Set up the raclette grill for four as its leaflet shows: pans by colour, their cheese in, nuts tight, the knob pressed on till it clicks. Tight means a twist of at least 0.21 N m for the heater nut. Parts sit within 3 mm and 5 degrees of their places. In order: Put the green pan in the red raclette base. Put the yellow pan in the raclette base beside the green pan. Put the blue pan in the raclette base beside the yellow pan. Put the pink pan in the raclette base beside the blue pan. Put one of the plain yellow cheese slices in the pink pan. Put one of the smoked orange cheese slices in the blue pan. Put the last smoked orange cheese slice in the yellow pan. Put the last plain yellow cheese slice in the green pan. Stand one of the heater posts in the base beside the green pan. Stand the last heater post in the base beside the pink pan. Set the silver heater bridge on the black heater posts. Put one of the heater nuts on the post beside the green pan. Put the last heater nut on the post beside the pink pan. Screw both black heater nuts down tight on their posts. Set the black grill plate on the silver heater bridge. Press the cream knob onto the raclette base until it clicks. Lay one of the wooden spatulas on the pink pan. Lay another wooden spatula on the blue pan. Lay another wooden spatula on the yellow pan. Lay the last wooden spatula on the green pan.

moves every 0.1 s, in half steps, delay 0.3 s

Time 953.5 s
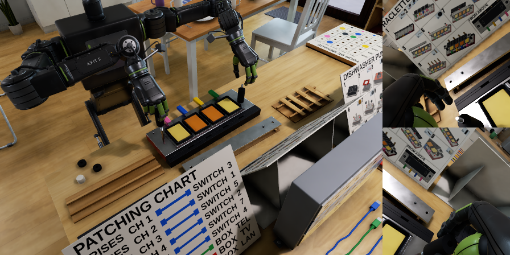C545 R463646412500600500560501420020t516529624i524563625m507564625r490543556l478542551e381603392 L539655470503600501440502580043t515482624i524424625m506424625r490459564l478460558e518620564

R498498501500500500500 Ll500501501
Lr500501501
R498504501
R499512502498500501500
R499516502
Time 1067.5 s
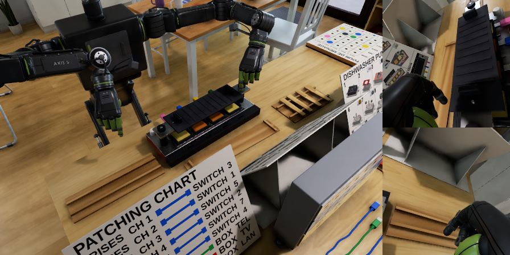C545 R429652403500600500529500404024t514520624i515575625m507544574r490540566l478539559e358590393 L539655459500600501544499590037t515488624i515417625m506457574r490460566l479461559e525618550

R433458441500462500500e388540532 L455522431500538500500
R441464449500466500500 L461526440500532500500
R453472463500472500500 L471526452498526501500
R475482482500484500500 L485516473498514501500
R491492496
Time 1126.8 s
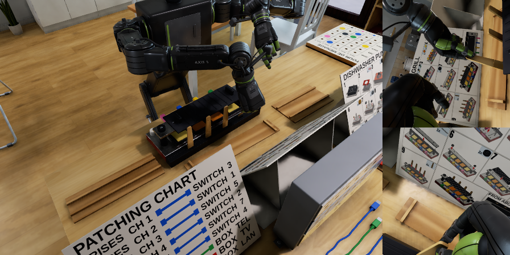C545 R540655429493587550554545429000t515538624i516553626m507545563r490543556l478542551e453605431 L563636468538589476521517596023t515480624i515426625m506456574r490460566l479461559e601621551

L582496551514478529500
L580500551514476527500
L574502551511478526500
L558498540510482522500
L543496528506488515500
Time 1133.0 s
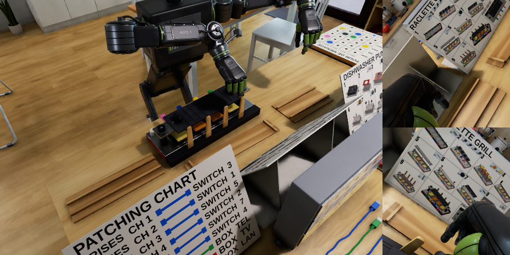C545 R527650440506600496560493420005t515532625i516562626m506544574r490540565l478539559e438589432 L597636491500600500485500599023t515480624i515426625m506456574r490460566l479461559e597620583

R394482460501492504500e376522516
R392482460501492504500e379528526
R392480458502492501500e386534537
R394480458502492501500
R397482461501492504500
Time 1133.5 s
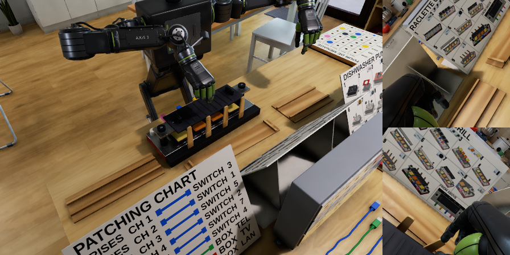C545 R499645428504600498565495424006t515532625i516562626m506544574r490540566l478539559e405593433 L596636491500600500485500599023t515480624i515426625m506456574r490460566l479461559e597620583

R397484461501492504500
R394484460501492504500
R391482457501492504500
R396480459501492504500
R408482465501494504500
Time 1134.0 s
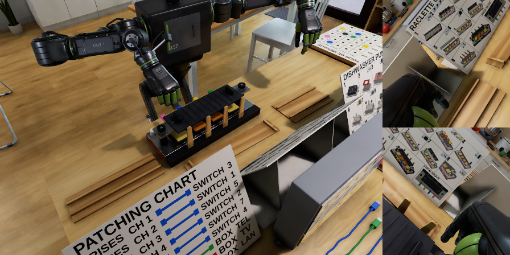C545 R471641417503600499571498430006t515532625i516562626m506544574r490540566l478539559e376604444 L596636491500600500485500599023t515480624i515426625m506456574r490460566l479461559e597620583

R424484473501494502500
R452490482
R480496493
hold
hold
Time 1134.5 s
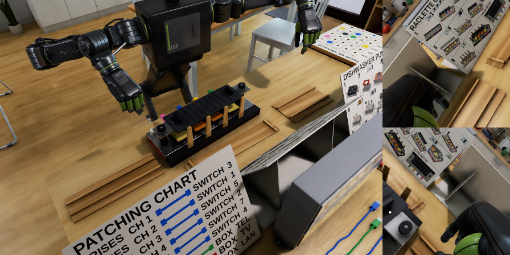C545 R445637407501600500575500434006t515532625i516562626m506544574r490540566l478539559e363614456 L596636491500600500485500599023t515480624i515426625m506456574r490460566l479461559e597620583

hold
hold
hold
R500498500
R502498499
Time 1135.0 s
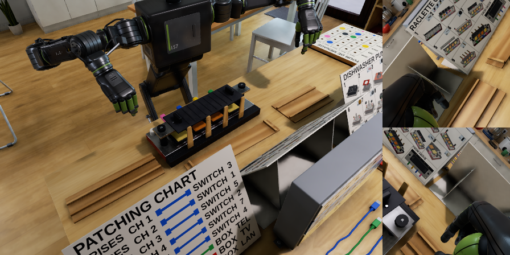C545 R442636406500600500576500435006t515532625i516562626m506544574r490540566l478539559e362615457 L596636491500600500485500599023t515480624i515426625m506456574r490460566l479461559e597620583

hold
hold
hold
hold
hold
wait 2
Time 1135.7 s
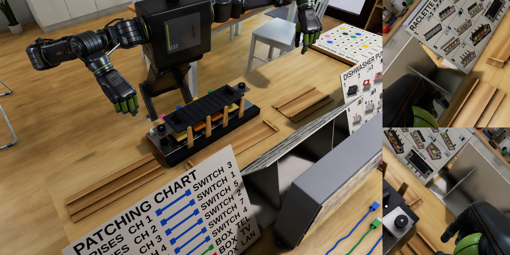C545 R443636406500600500576500435006t515532625i516562626m506544574r490540566l478539559e363615456 L596636491500600500485500599023t515480624i515426625m506456574r490460566l479461559e597620583

hold
hold
hold
hold
hold
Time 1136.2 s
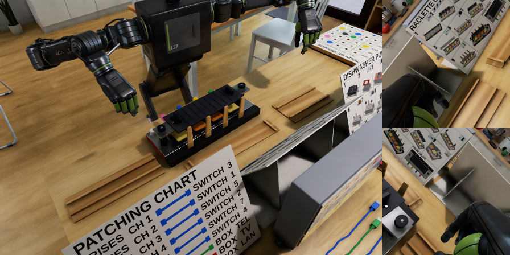C545 R443636406500600500576500435006t515532625i516562626m506544574r490540566l478539559e363615456 L596636491500600500485500599023t515480624i515426625m506456574r490460566l479461559e597620583

done
